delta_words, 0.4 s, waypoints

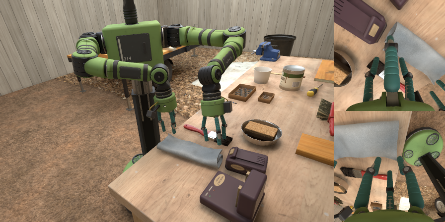R -20 466 672, 10 99 -7, -99 10 4, 43. L 146 459 574, 7 93 -35, -85 -12 -51, 62. Camera 529, -4 50 87, 100 8 0

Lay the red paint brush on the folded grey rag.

R left 48 up 28 away 7 tipaway 1 tipleft 2 L left 16 up 32 away 41 tipaway 5 cw 10 tipright 1 open 2
